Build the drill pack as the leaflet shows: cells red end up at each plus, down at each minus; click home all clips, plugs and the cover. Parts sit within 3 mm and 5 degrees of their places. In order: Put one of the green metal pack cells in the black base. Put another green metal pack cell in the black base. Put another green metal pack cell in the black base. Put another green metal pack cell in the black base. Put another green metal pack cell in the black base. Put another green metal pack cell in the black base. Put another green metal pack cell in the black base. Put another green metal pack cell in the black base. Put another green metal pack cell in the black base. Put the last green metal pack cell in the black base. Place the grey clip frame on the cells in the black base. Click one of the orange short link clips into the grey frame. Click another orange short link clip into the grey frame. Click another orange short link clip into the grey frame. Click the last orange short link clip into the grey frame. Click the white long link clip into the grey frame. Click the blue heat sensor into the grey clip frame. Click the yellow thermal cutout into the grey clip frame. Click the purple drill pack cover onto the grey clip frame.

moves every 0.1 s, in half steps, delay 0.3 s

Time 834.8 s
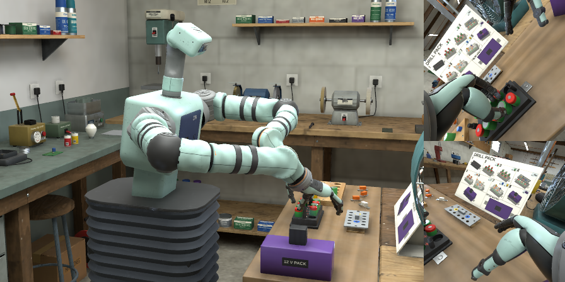C510 R572611604507586550599500485081t513490603i518589604m503590605e474565567 L566618647504600501405503531021t513478604i518447605m503443605e564563725

Li499499500
L500494506
L511484523
L526474542t500501500i500499500m500499501
L541484562
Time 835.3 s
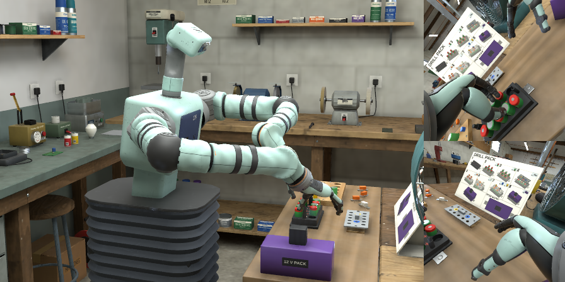C510 R572612604507586550599500485081t513490603i518589604m503590605e474565567 L566615647504600502405503531022t513478604i518444605m503443605e564561725

L552498578499500502500t500502500i500498500m500498500
L555504581i500498500
L554504581499500502500t500502500i500498500m500498500
L552504580t500502500i500498500m500498500
L554504579501500503500t500502500i500498500m500497500
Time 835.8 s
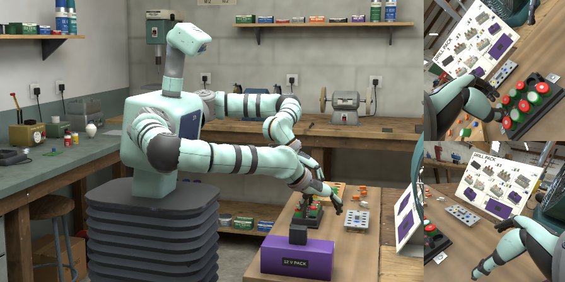C510 R572611604507586550599500485081t513490603i518589604m503590605e474565567 L577613662503600501405503531025t513479604i518442605m503442605e568559740

L554502581t500503500i500498500
L553502583499500502500i500498500
L554502581t500503500i500497500m500498500
L552506578499500502500i500498500
L541512562
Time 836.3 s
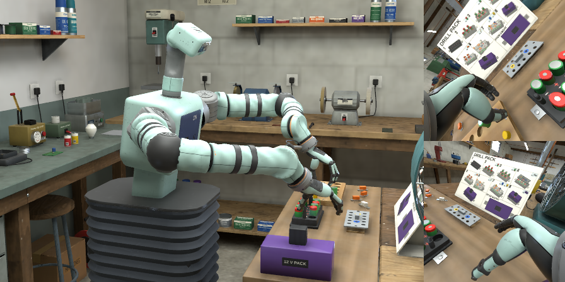C510 R572611604507586550599500485081t513490603i518589604m503590605e474565567 L592615684501600501405501532031t512482604i518439605m503439605e568562764

L528518543
L516524522
L506526508
L499520504
L497512501
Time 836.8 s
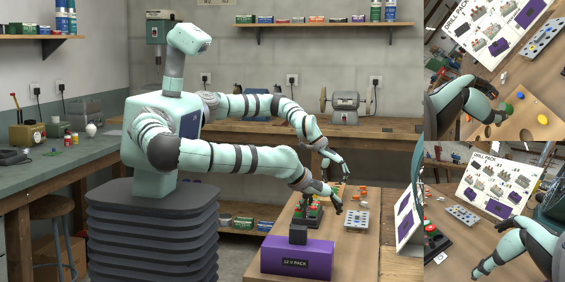C510 R572611604507586550599500485081t513490603i518589604m503590605e474565567 L603619701500600500405500532035t512484604i518437605m503437605e564563780

L497510501
L497510501
hold
hold
hold
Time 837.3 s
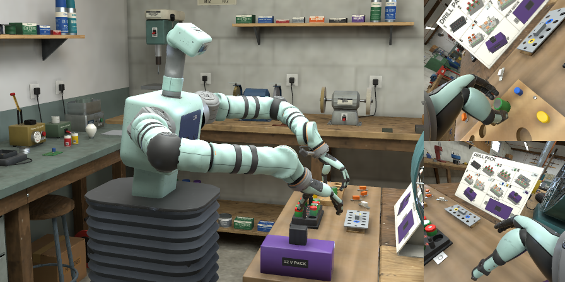C510 R572611604507586550599500485081t513490603i518589604m503590605e474565567 L604624701500600500405500532035t512485604i518437605m503437605e563567781

hold
hold
L498498499
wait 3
L497496503t500499500i500501500
Lt501494500i500504500m500501500
Lt500497500i500503500m500502500
Lt500497500m500501500
